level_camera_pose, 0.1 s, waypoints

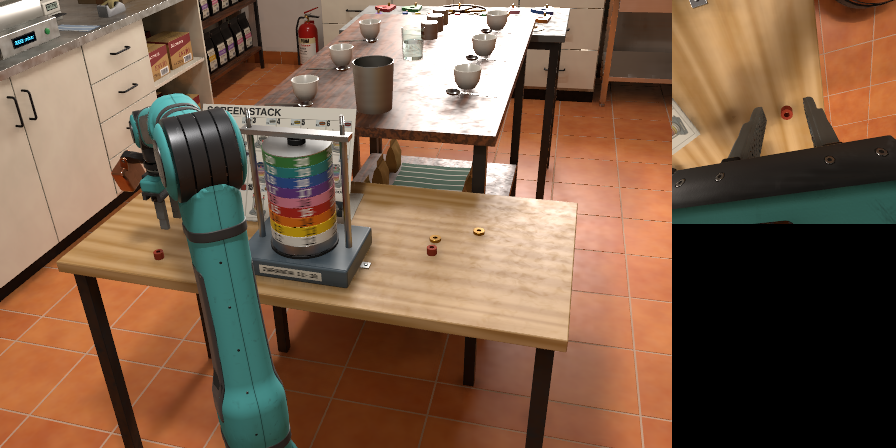R -425 754 1389, 1 100 -1, -32 0 -95, 44. Base. Camera 876, -3 49 87, 100 6 0
R394688597501600499468500405044 B500500500

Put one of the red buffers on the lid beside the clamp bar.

R384701602500600500468500405044
